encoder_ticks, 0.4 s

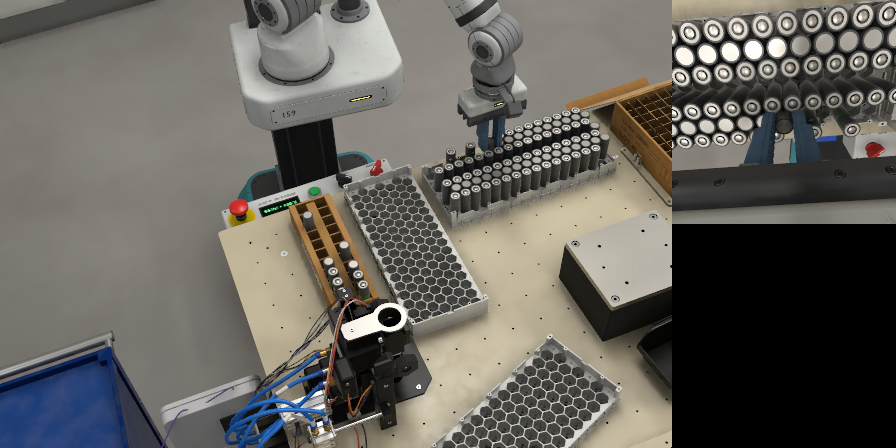R joints -37 26 110 -1 43 30, 460 296 82, 2 0 -100, 14 -99 0, 17. Torso joints 430. Camera 1484 -107 1144, -65 6 -76, 21 97 -9
1629,2341,3300,2036,2539,2384,17,430

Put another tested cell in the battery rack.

1629,2343,3300,2035,2537,2385,32,430
